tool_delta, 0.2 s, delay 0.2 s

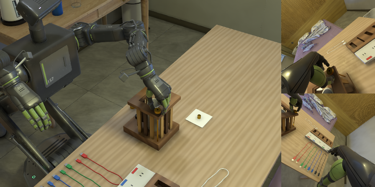R -377 821 879, 0 100 0, 80 0 -60, 96, tips 15 -12 123, 21 106 124, 4 106 125, -13 107 122, -28 104 102. L 38 914 1008, 0 100 1, -79 -1 61, 20, tips 15 -22 124, 15 -72 125, 7 -44 74, -10 -41 66, -21 -40 59. Base. Camera 1128, -2 64 77, 100 3 0

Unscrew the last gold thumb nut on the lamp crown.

R500500500500500500500 L500499500501500590500t500500500i500500500m500501500r500500500l500500499 B500500500
